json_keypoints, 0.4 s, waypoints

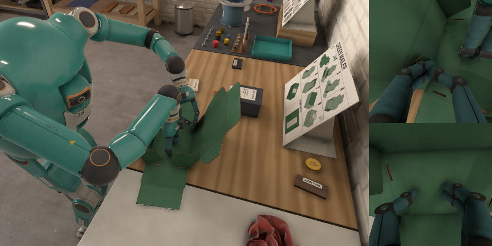R 467 -16 19, 0 0 -100, -7 100 0, 48, tips 0 -34 145, 12 32 146, -12 31 146. L 523 88 44, 39 -54 -74, -91 -32 -25, 0, tips 0 2 142, 12 1 145, -12 0 144. Base. Camera 631 -620 742, -14 71 -70, 98 20 1
{"right": {"points": [466.2, -17.1, 139.0, 469.1, -50.4, 18.8, 464.1, 17.4, 19.1], "thumb": [0.0, -33.8, 145.1], "index": [11.5, 31.6, 146.0], "middle": [-11.5, 30.9, 146.0]}, "left": {"points": [475.6, 152.2, 133.8, 513.8, 84.4, 41.9, 532.1, 90.8, 46.9], "thumb": [0.0, 1.9, 142.5], "index": [11.5, 0.9, 144.5], "middle": [-11.5, 0.4, 144.4]}, "base": [0.0, 0.0, 0.000]}

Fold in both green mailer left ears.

{"right": {"points": [467.2, -17.8, 129.3, 468.9, -52.3, 9.4, 464.6, 16.3, 9.3], "thumb": [0.0, -32.9, 145.1], "index": [11.5, 32.4, 146.8], "middle": [-11.5, 31.8, 146.0]}, "left": {"points": [471.5, 157.1, 134.0, 509.6, 89.3, 42.1, 527.9, 95.7, 47.1], "thumb": [0.0, -19.2, 128.7], "index": [11.5, 18.3, 134.3], "middle": [-11.5, 18.1, 134.0]}}
